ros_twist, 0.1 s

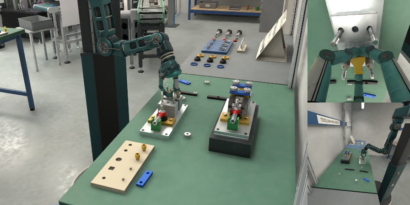R 304 278 100, -2 1 -100, -89 -46 1, 32, tips 0 -8 149, 6 4 152, -50 29 152. Base. Camera 1621 4 699, -89 14 -43, 16 99 -2

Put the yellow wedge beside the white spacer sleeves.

twist: {linear: {x: 0.000, y: 0.000, z: -0.032}, angular: {x: 0.00, y: 0.00, z: 0.00}}
gripper: {position: 0.017}
thumb: {thumb_x: 0.000, thumb_y: 0.010, thumb_z: -0.005}
index: {index_x: -0.006, index_y: -0.005, index_z: -0.010}
middle: {middle_x: 0.010, middle_y: -0.005, middle_z: -0.005}
cmd_vel: {linear: {x: 0.000, y: 0.000}, angular: {z: 0.00}}
